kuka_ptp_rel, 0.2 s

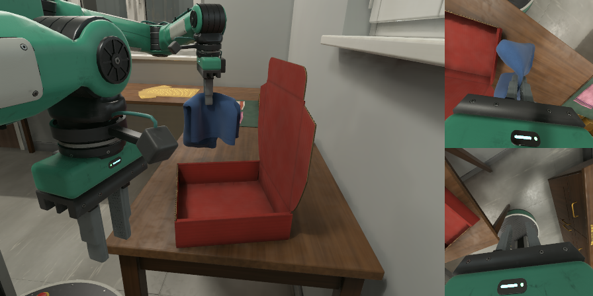R joints 67 72 -75 138 -100 90 -90, 382 -298 171, 0 0 -100, -43 -90 0, 30. L joints 76 46 -73 114 82 -104 -106, 522 209 225, 0 7 -100, -13 99 7, 7. Torso joints 652. Base. Camera 487 -577 404, 9 92 -39, 100 -9 2

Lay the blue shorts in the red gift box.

R: PTP_REL {A1 0.60, A2 0.06, A3 0.44, A4 0.13, A5 0.89, A6 0.54, A7 0.02}
L: PTP_REL {A1 3.82, A2 -1.99, A3 -5.02, A4 -0.56, A5 -0.45, A6 -1.00, A7 1.33}
L: GRIP(4.7)
SET_torso({t1 -5.6})
